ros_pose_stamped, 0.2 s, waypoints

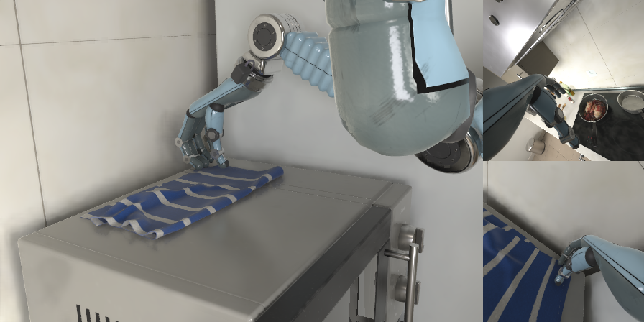R 360 -773 1295, -12 12 -99, 66 -73 -17, 32, tips 16 65 127, 25 113 127, 6 113 127, -11 114 122, -28 117 106. L 515 -19 1519, 0 0 -100, -100 0 0, 108, tips 16 -23 126, 25 -155 127, 7 -155 127, -11 -156 122, -28 -156 103. Camera 485 45 1523, -21 -94 -27, -98 22 -2
right_pose: {position: {x: 0.3597, y: -0.7731, z: 1.2954}, orientation: {x: -0.930, y: -0.357, z: 0.035, w: 0.079}}
right_gripper: {position: 0.0320}
right_thumb: {thumb_x: 0.0160, thumb_y: 0.0647, thumb_z: 0.1269}
right_index: {index_x: 0.0247, index_y: 0.1131, index_z: 0.1270}
right_middle: {middle_x: 0.0064, middle_y: 0.1134, middle_z: 0.1273}
right_ring: {ring_x: -0.0112, ring_y: 0.1140, ring_z: 0.1223}
right_little: {little_x: -0.0279, little_y: 0.1168, little_z: 0.1059}
left_pose: {position: {x: 0.5145, y: -0.0186, z: 1.5192}, orientation: {x: 0.708, y: -0.707, z: 0.000, w: 0.001}}
left_gripper: {position: 0.1080}
left_thumb: {thumb_x: 0.0161, thumb_y: -0.0229, thumb_z: 0.1264}
left_index: {index_x: 0.0249, index_y: -0.1552, index_z: 0.1273}
left_middle: {middle_x: 0.0065, middle_y: -0.1551, middle_z: 0.1273}
left_ring: {ring_x: -0.0114, ring_y: -0.1558, ring_z: 0.1225}
left_little: {little_x: -0.0280, little_y: -0.1557, little_z: 0.1031}

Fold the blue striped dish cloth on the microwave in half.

right_pose: {position: {x: 0.3528, y: -0.7775, z: 1.2954}, orientation: {x: -0.930, y: -0.357, z: 0.033, w: 0.077}}
right_gripper: {position: 0.0315}
right_thumb: {thumb_x: 0.0161, thumb_y: 0.0646, thumb_z: 0.1269}
right_index: {index_x: 0.0247, index_y: 0.1133, index_z: 0.1277}
right_middle: {middle_x: 0.0064, middle_y: 0.1136, middle_z: 0.1274}
right_ring: {ring_x: -0.0111, ring_y: 0.1142, ring_z: 0.1223}
right_little: {little_x: -0.0278, little_y: 0.1172, little_z: 0.1066}
left_pose: {position: {x: 0.5143, y: -0.0186, z: 1.5195}, orientation: {x: 0.708, y: -0.706, z: 0.000, w: 0.001}}
